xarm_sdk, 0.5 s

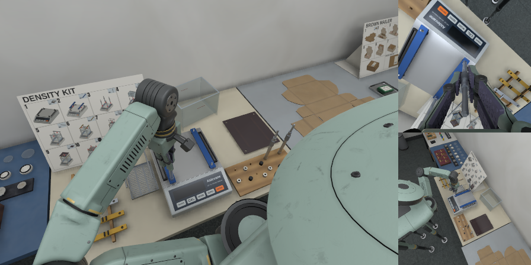R 530 17 1010, 0 0 -100, -40 92 0, 14. Base. Camera 207 156 1542, 51 -40 -76, -60 -80 1
arm.set_servo_cartesian([530.1, 17.4, 1009.8, 180.0, 0.1, -156.4])
arm.set_gripper_position(98)
base.move(0.0, 0.0, 0.0)

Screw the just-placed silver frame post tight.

arm.set_servo_cartesian([530.2, 15.9, 1010.0, 180.0, -0.1, -203.2])
arm.set_gripper_position(52)
base.move(0.1, 0.0, 0.0)
